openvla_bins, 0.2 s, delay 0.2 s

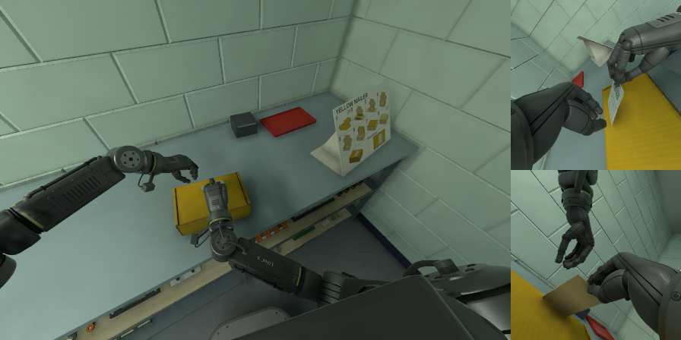R -139 52 615, -17 -29 94, -18 -93 -32, 0, tips 13 35 103, 21 41 105, 5 42 105, -9 36 47, -18 35 43. L -214 28 635, 14 57 81, -79 55 -25, 9, tips 13 -28 105, 17 -50 105, 4 -50 105, -11 -50 102, -23 -52 92. Base. Head -15 49. Camera 1464, 0 -65 -76

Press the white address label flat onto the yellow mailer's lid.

129 139 133 128 128 128 0 128 128 128 128 128 128 128 128 128 128 128 128 128 128 128 137 131 138 128 128 128 28 128 128 128 128 128 128 128 128 128 128 128 128 128 128 128 128 128 128 128 128
